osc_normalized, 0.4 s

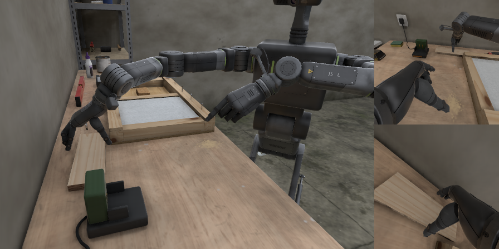R 666 -501 57, -8 -6 -99, 67 -74 -1, 96, tips 16 -12 123, 21 105 124, 4 106 125, -13 107 122, -28 104 102. L 446 -156 149, -19 -59 -78, -94 34 -3, 72, tips 15 12 123, 15 -105 124, 6 -44 74, -10 -40 67, -21 -39 60. Camera 1122 49 426, -82 -39 -41, -44 90 3

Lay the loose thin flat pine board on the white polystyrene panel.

[0.010, 0.000, -0.054, 0.000, 0.000, 0.000, -1.00, 0.000, 0.000, 0.000, 0.000, 0.000, 0.000, 0.000, 0.000, 0.000, 0.000, 0.000, 0.000, 0.000, 0.000, 0.000, -0.001, 0.000, 0.000, 0.000, 0.000, 0.000, -0.48, 0.000, 0.000, 0.000, 0.000, 0.000, 0.000, 0.000, 0.000, 0.000, 0.000, 0.000, 0.000, 0.000, 0.000, 0.000]
